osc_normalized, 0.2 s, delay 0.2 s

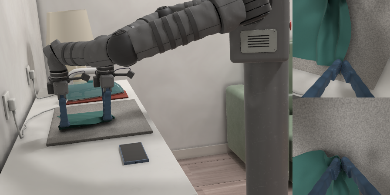R 561 118 839, 6 1 -100, -52 86 -2, 3. L 682 221 844, 6 -6 -100, -52 85 -8, 0. Camera -51 1449 1251, 31 -92 -24, -95 -30 -8

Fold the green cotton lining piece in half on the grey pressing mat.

[0.051, -0.094, 0.112, 0.030, -0.037, -0.006, 0.97, 0.072, -0.120, 0.137, -0.066, -0.070, 0.002, 0.93]
